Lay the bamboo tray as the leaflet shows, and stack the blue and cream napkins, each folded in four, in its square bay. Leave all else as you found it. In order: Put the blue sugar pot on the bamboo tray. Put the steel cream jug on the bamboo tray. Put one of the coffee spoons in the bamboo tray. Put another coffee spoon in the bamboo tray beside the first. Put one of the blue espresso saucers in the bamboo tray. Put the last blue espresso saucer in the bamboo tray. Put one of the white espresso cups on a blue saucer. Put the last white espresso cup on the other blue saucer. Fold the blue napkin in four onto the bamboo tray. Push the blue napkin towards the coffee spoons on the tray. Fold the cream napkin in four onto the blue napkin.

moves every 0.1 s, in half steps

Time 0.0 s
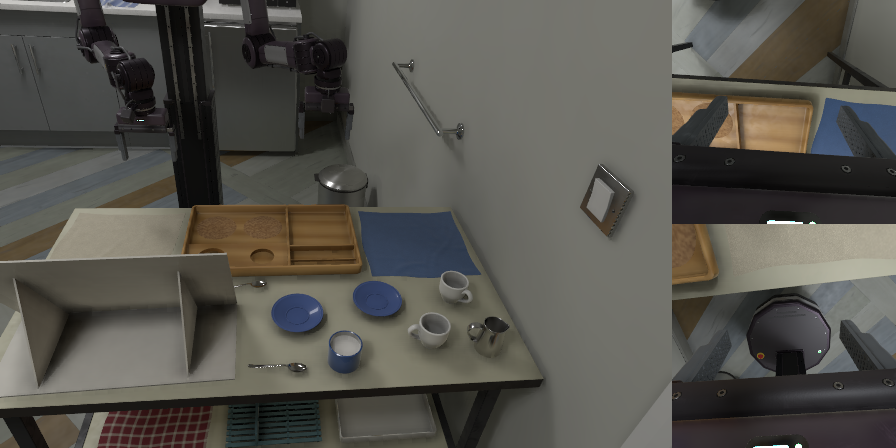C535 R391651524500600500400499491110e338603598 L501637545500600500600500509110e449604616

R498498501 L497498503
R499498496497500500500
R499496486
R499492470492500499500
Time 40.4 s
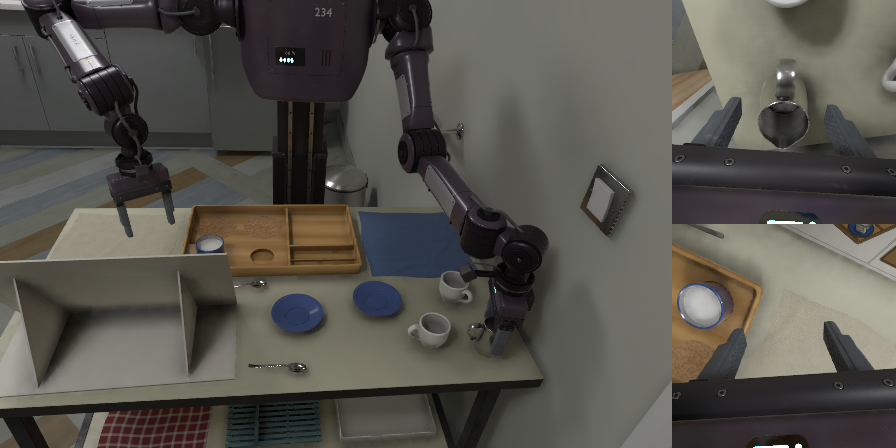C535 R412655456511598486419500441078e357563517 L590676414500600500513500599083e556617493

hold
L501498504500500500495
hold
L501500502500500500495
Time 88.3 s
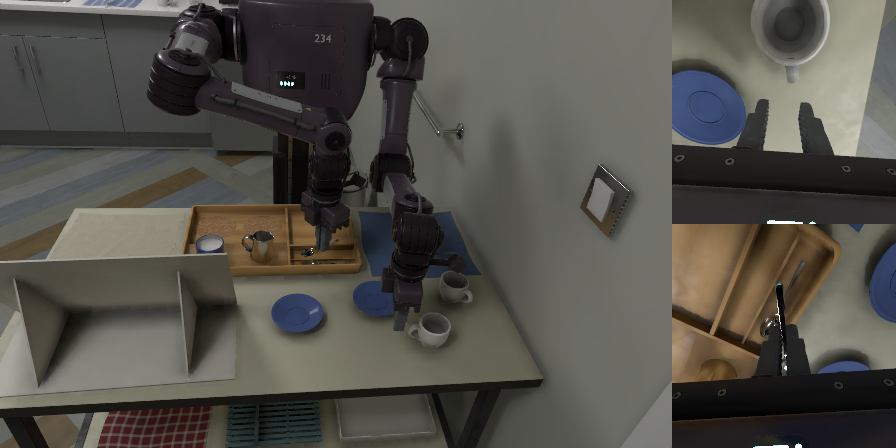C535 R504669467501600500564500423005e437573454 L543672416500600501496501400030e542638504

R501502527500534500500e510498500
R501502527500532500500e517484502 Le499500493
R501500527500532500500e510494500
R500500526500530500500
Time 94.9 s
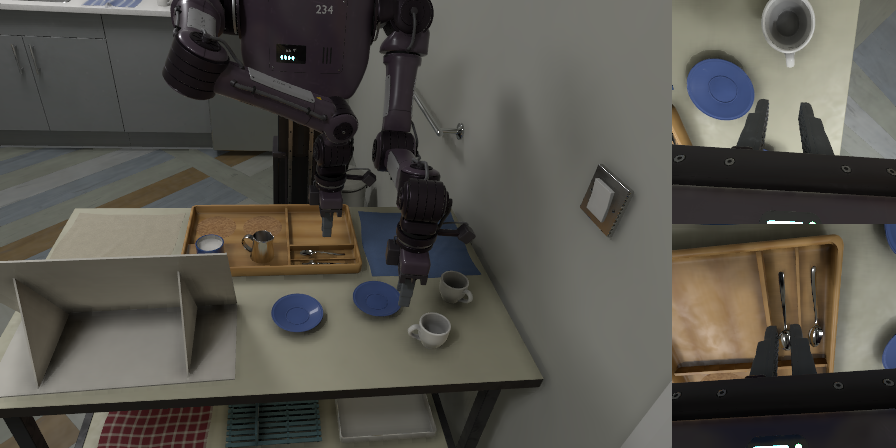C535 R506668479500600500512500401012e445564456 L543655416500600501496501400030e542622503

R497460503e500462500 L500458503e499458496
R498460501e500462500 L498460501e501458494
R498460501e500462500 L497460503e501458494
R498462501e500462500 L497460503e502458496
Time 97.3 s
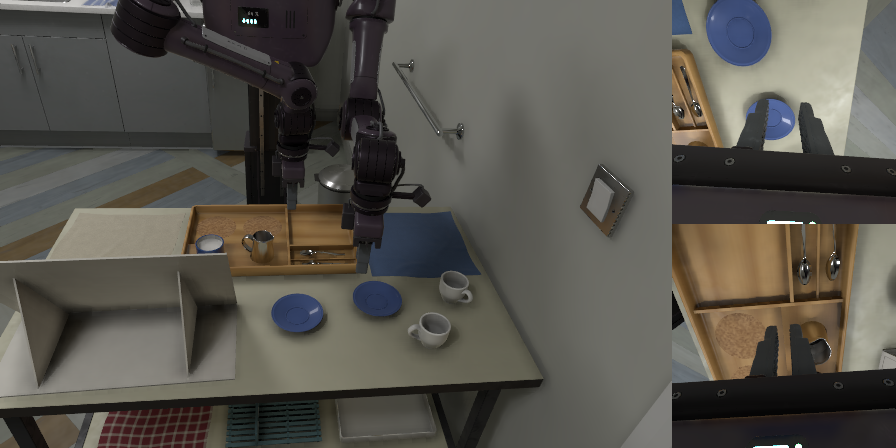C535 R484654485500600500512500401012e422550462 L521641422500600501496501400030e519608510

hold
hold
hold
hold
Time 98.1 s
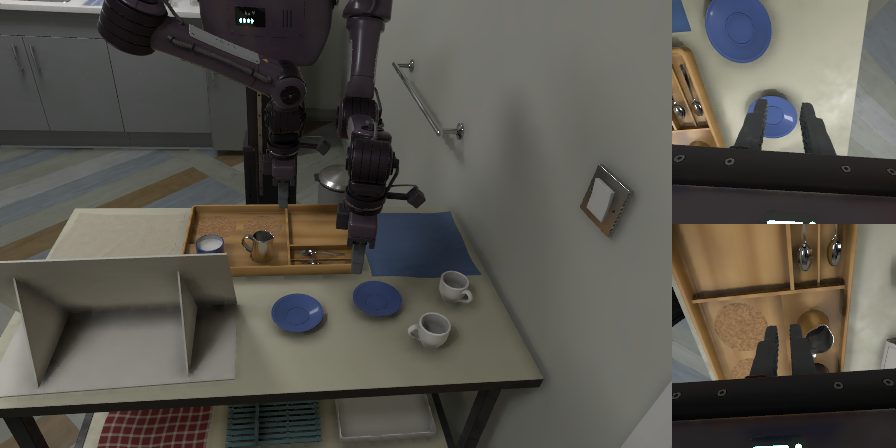C535 R479653485500600500511500401012e417549461 L519642422500600501494501400032e519608510

R427494492500510500500 L483518504499512498540
R417492490499512498500e419482498 L481522502499514498540
R412492489500514500500 L481524502500514500540
R407492490500514500500 L480524504498516501527
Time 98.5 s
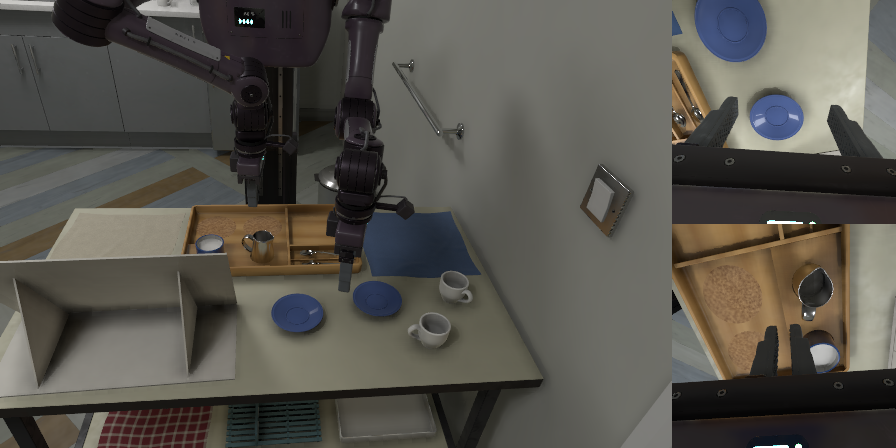C535 R460652482500600500500500400012e399546461 L515648422500600501483501401097e518609511

R407494490500512500500 L480524504498516501500
R409492489498512501500e408478523 L481524502500514500500
R410492490498514501500e410478532 L483524501500516500500
R411494492500514500500 L484524503500516500500
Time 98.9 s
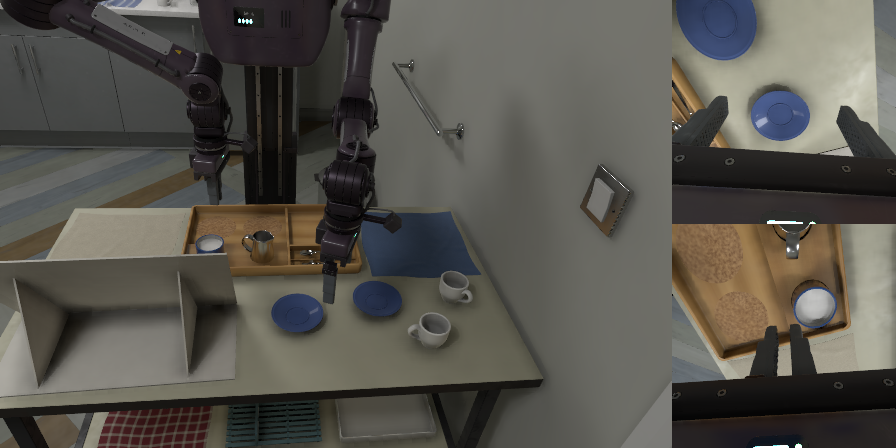C535 R442650480500600499492499400012e378542466 L511653422500600501472501404110e517609512

R408496494500514500500e396502559 L484524505500514500500e500498497
R408496497500514500500e391514575 L481524505498516501500
R406496499500512500500e400516589 L481526505498516501500
R409496499501512502500e414508588 L483526504500514500500
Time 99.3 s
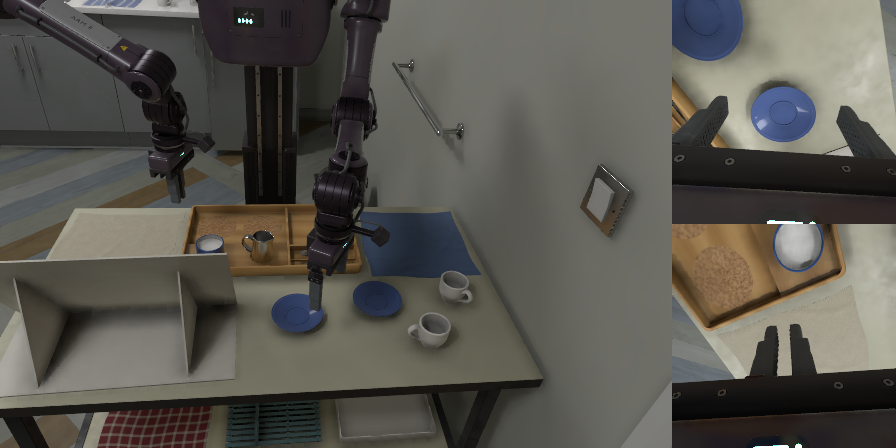C535 R419650478501600500480500402012e354544483 L507660423500600500459500409110e516609513

R410496500500514503500e425506592 L484526503500514500500
R410498500498514501500 L484528503500516500500
R412496502498512501500 L484530505498516501500
R410494503500512500500 L484528505498514501500
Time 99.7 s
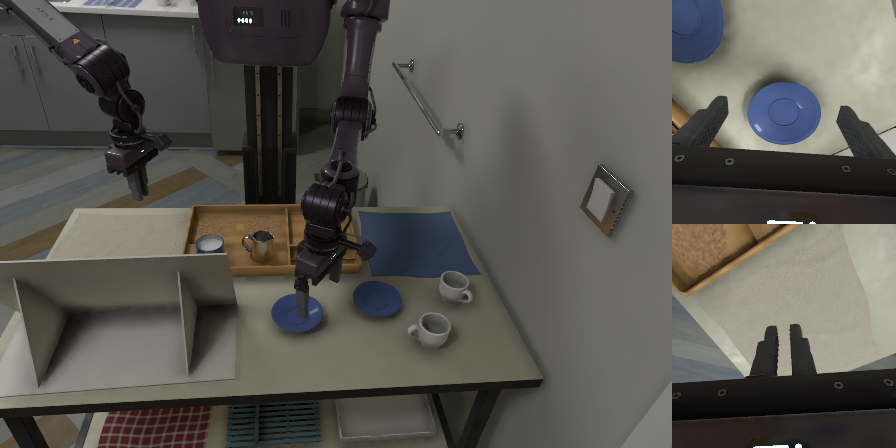C535 R401649478501600499471500404012e339544506 L503665423500600501450501413110e516609512

R416496504500512500500 L485530507500514500500
R424496502500512500500 L485528507499514498500
R437496502500510503500 L487526506500510500500
R450498502500508503500 L490522503498508501500
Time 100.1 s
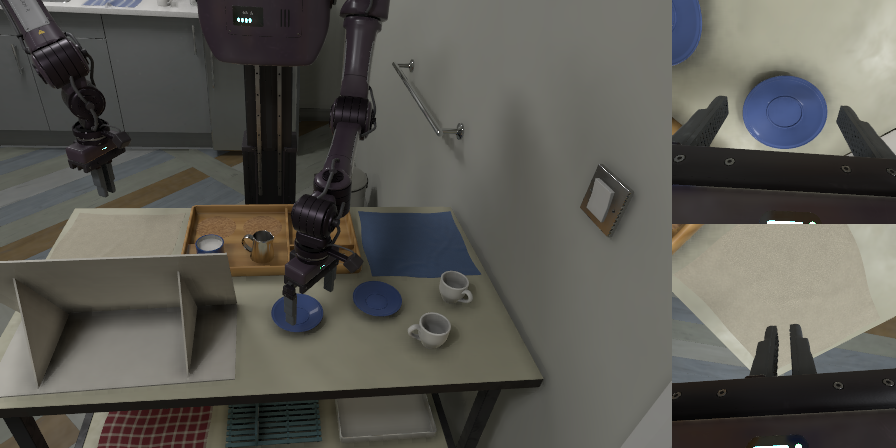C535 R382648478501600499463500407012e334544524 L499672424501600500441501419110e516608512

R466498502500506500500 L491514502498506501500
R478498502500504500500 L497508503500504500500
R491498502 L500502503
hold
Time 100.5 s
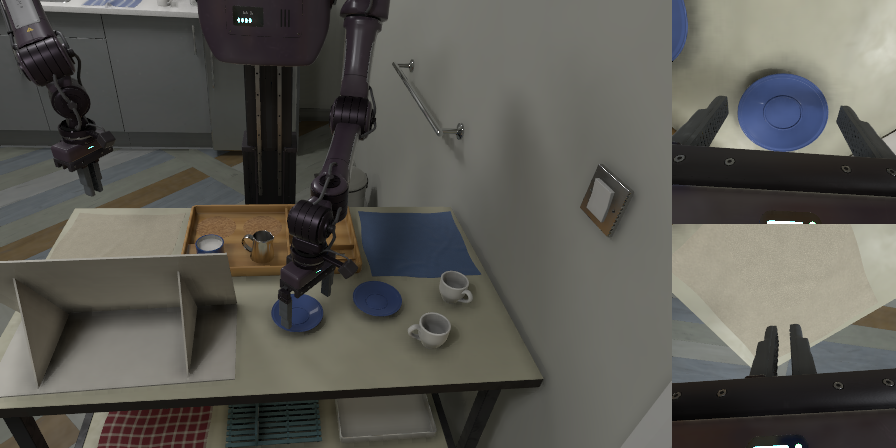C535 R375648478501600499459500409012e333544529 L497675424500600500438501422110e516608511

hold
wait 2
R503498503
R505498503
hold
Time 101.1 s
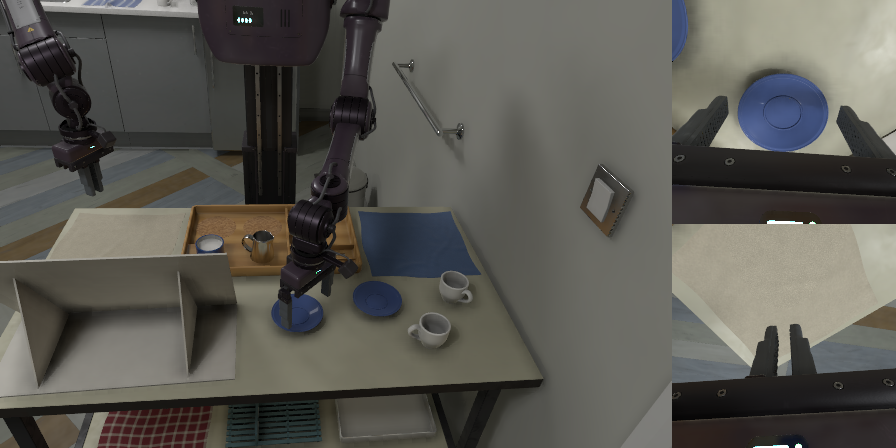C535 R375648478500600499459500409012e333544528 L497675424500600500438500422110e516608511

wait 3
L500500503
L500502503
L501506502
L501508502
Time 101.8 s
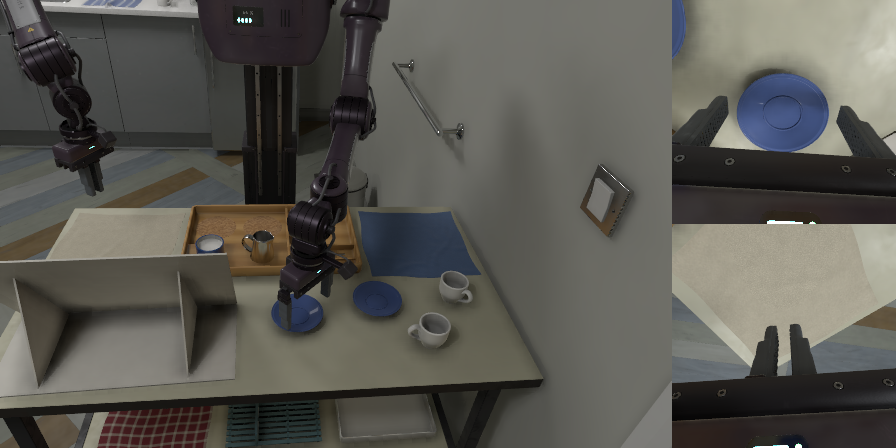C535 R375648478500600499459500409012e333544528 L497676424500600500438501422110e516608511

L501508502
L500508503
L501510504
L501510504
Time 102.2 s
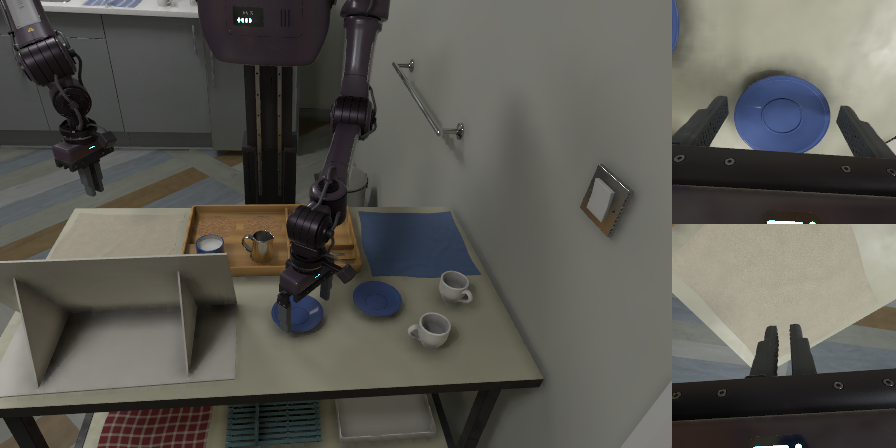C535 R375648478500600499459500409012e333544528 L497679424500600500438501422110e517608511

L500510503
L501510502
L501510502
L500510503
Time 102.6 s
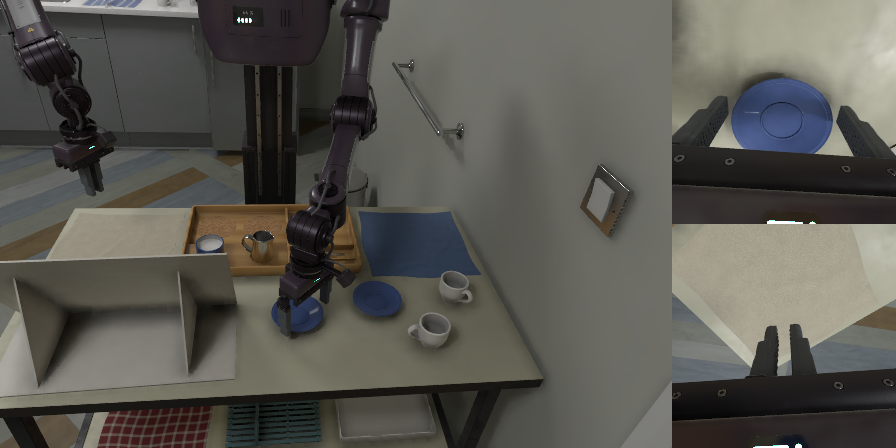C535 R375648478500600499459500409012e333544528 L497681424500600500438501422110e517607510

L499508506
L499508506
L498508504
L498506504
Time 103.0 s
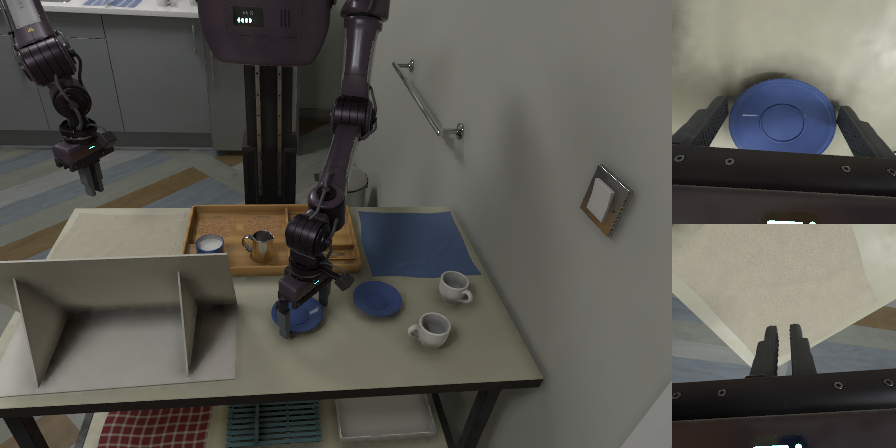C535 R375648478500600499459500409012e333544528 L496684425500600500438501422110e517607510

L495504507
L493502508
L493500508
L492498509
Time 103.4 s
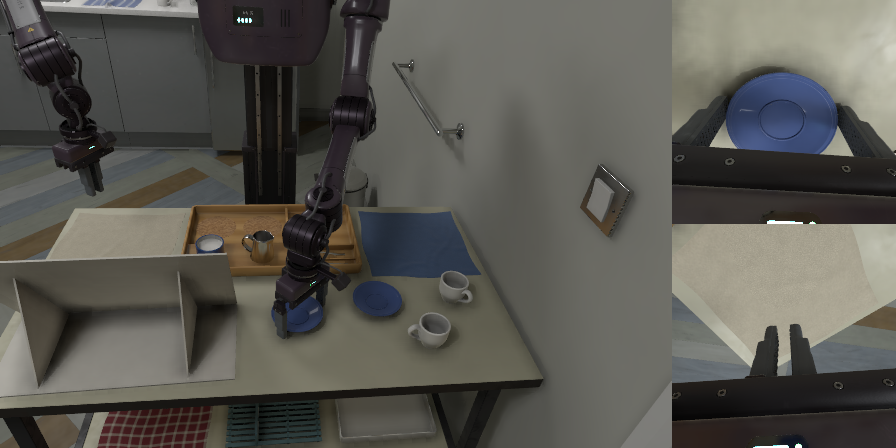C535 R375648478500600499459500409012e333544528 L495684426500600500438500422110e516608511

L493498511
L495498509
L495498507
L495498507
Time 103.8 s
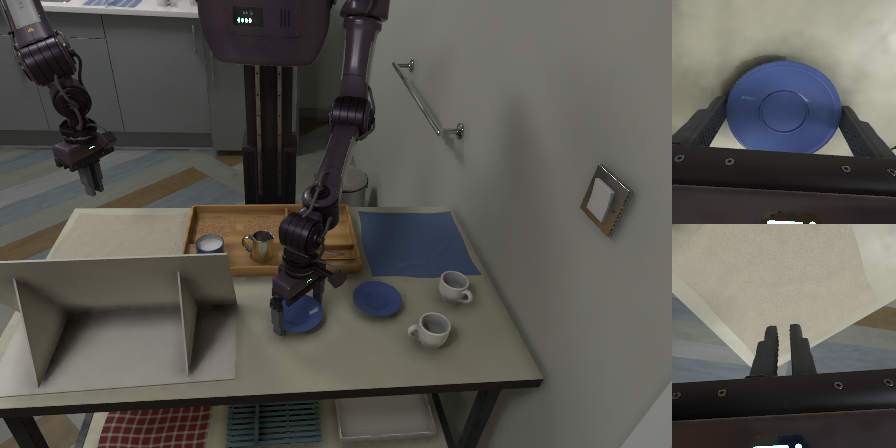C535 R375648478500600499459500409012e333544528 L493684427500600500438500422110e516608512

L495500507
L498500507
hold
hold
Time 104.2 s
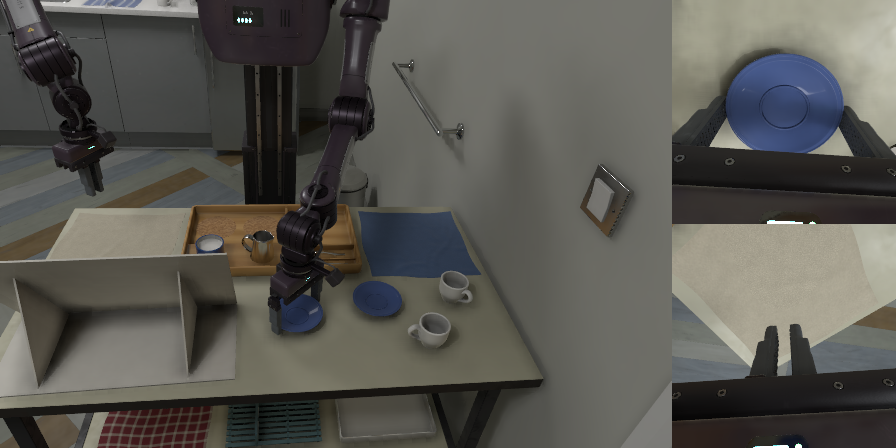C535 R375648478500600499459500409012e333544528 L492684428500600500438500422110e516609513

L501498502
hold
hold
L501498502500500500494
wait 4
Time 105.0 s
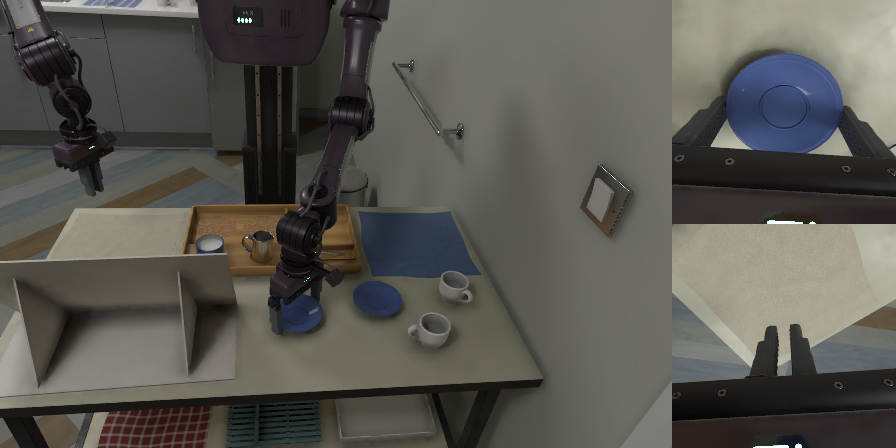C535 R375648478500600499459500409012e333544528 L492684428500600500438501422108e516608512

L501498504498500501494
hold
L503500503500500500500
hold
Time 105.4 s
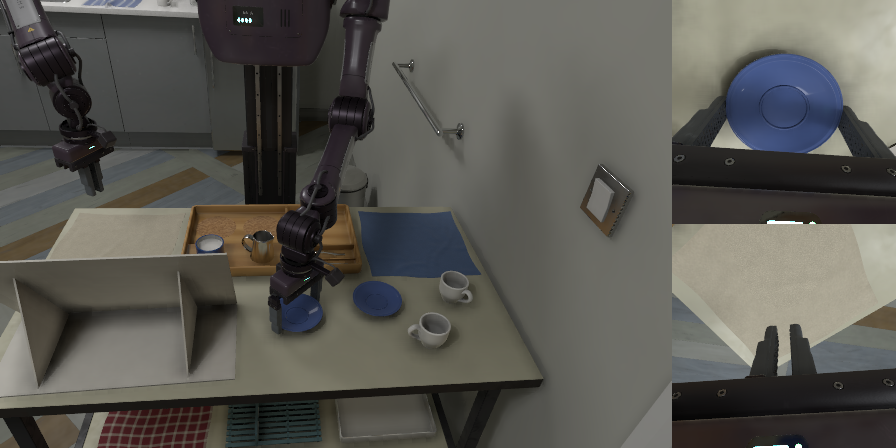C535 R375648478500600499459500409012e333544528 L492684428500600500438500422108e516609513

hold
hold
L501492502
L501484502
L501472502
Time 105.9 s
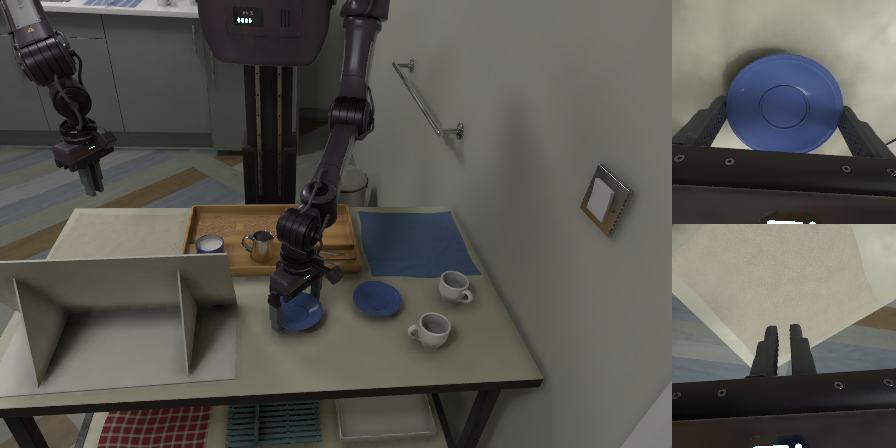C535 R375648478500600499459500409012e333544528 L492682428500600500438500422108e516609513

L500460503
L500444503
L498438504
L495438509
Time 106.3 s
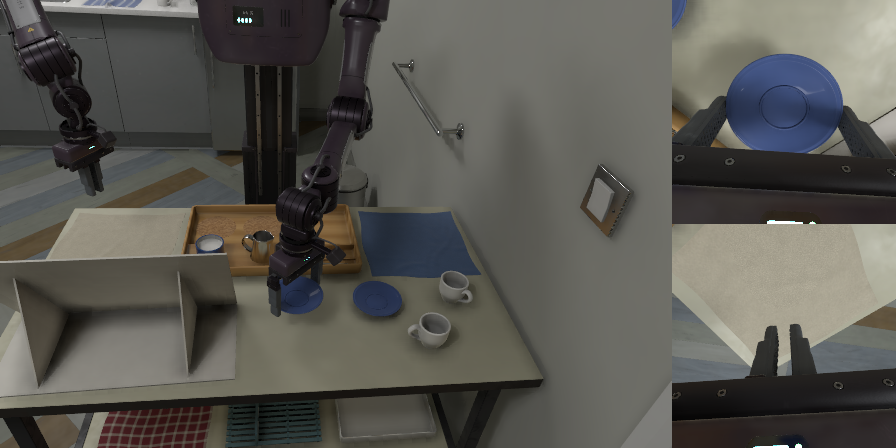C535 R375648478500600499459500409012e333544528 L491670428500600500438500422108e515610515

L491440518
L483452529
L473466540
L465482552
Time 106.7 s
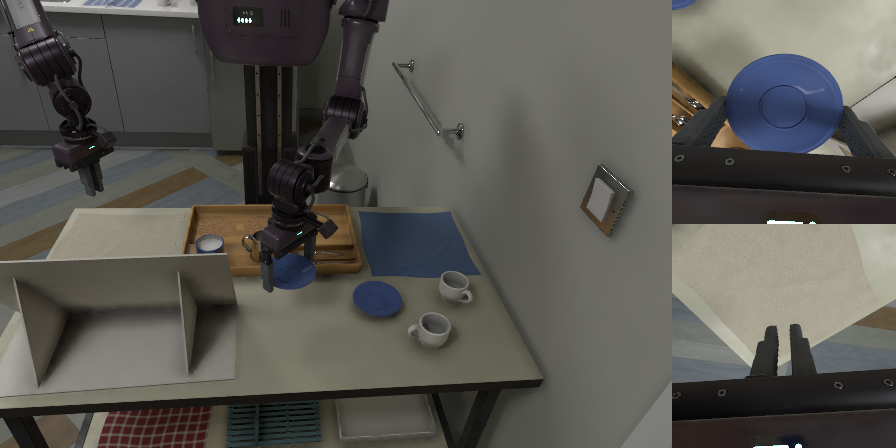C535 R375648478500600499459500409012e333544528 L486661435500600500438500422108e512612521

L458492557
L457498561
L455498562
L456498564
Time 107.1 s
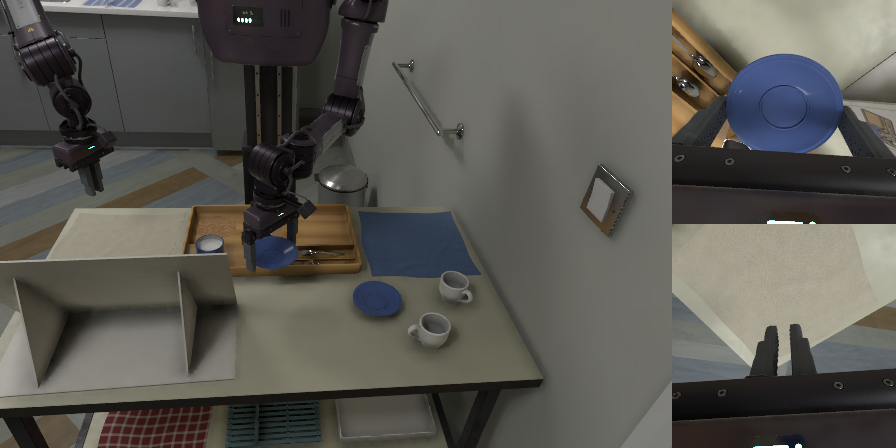C535 R375648478500600499459500409012e333544528 L476660449500600500438500422108e512614530

L456498564
L455498565
L455498565
L455498562
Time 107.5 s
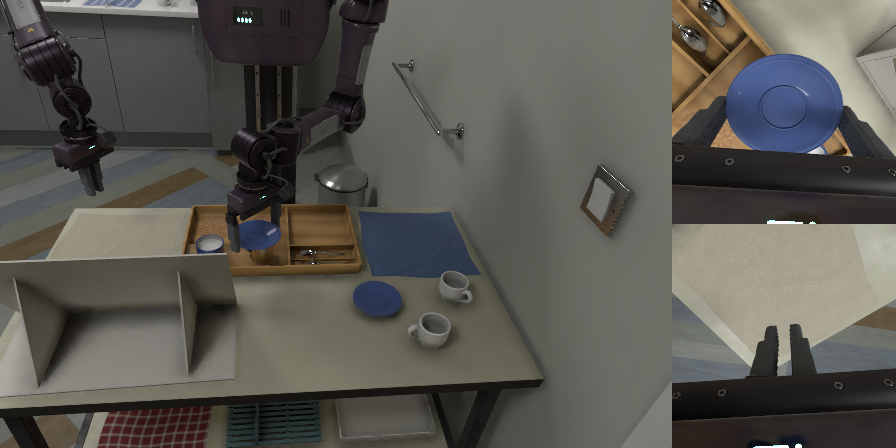C535 R375648478500600499459500409012e333544528 L466660463500600500438500422108e513616538

L457498561
L454498560
L452498562
L455498562
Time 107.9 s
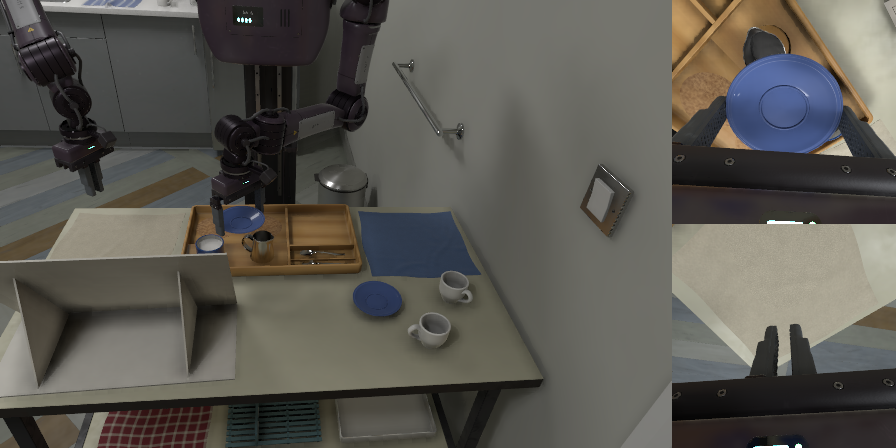C535 R375648478500600499459500409012e333544528 L455660476500600500438500422108e515616543

L456500564
L455502562
L457506558
L462512554
